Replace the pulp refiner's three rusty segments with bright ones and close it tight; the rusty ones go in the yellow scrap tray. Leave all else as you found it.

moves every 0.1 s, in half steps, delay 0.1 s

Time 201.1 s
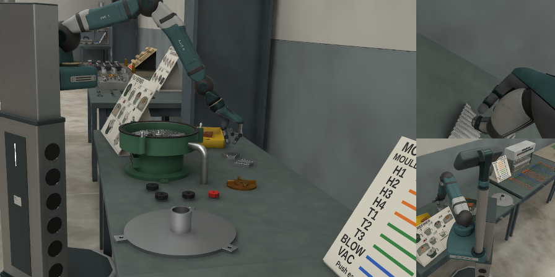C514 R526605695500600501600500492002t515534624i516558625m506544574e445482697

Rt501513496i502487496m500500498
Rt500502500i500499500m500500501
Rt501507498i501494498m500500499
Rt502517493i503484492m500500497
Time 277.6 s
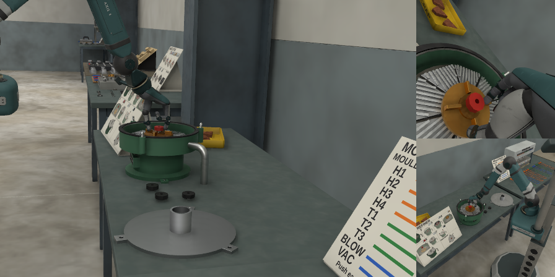C514 R462581632500600500586500551024t515521624i515576625m506544574e401452593

R511502549500494500500i500499500
R477502552500488500500i500501500
R466500556500486500500
R460500540500490500500t509506500
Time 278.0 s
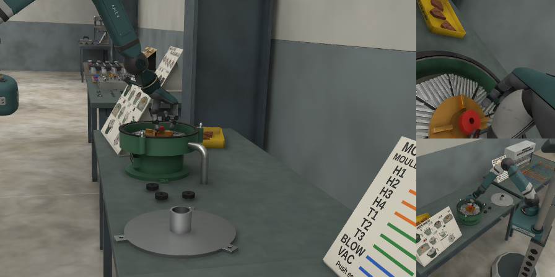C514 R466581640500600500584500554028t508515624i515572625m506544574e402455596

R446500500t509511500
R454500460502502499500t503506500
R488500449502508499500t500501500
R522502451500512500500t498499500
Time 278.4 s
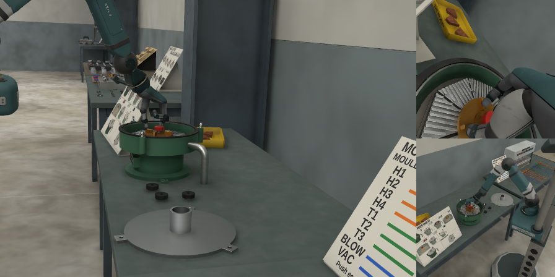C514 R456581641500600500582500557021t517522624i515573625m506544574e399452596

R536504445499514503500
R543502457499512503500i498492500
R559500496i500490500
R547502537500498500500i500497500
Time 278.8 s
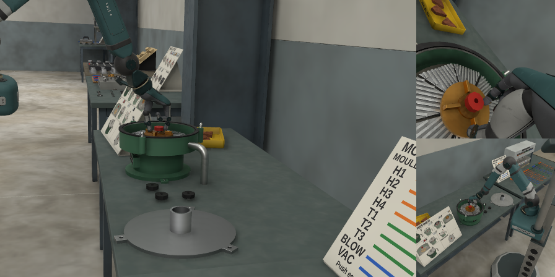C514 R462581632500600500586500550023t515521624i515575625m506544574e401452593

R512502551500492500500i500500499
R477500550500488500500i500501500
R463498553501486497500i500501500
R454496537501490497500t511507500
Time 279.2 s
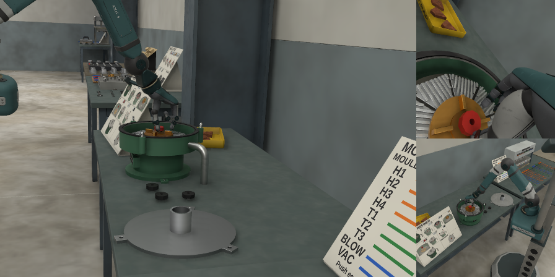C514 R466581640499600499584501554028t506515624i515572625m506544574e403455596

R444496500t511511500
R455496462501502502500t504505500
R490496448500508500500t499501500
R521500449500512500500t498499500
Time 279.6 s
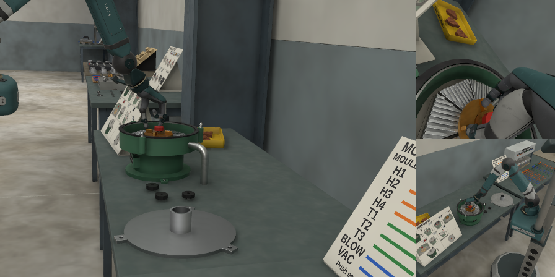C514 R456580642500600500582500557021t518522624i515572625m506544574e398452597

R533504446499514503500t498499500
R542506458499512503500i498493499
R556506495i499490499
R546506536500498500500i500496500
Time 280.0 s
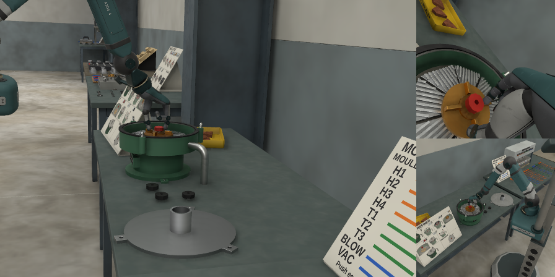C514 R462581633500600500586500551023t516521624i515575625m506544574e401452593

R513506549500492500500i500499500
R480502547500488500500i500501500
R468502549499488498500
R459500533501490497500t509507500
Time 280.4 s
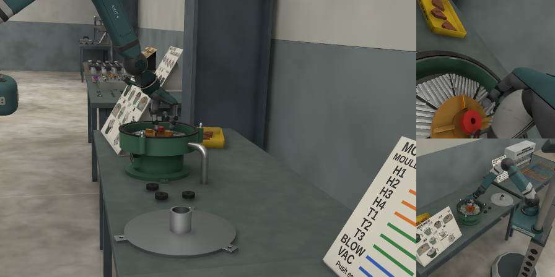C514 R465581640500600500584501554028t508515624i515572625m506544574e402455596

R446500500t508510499
R454500464500502500500t505507499
R488500449501508502500t504505500
R519500450500512500500t501501500i501495500
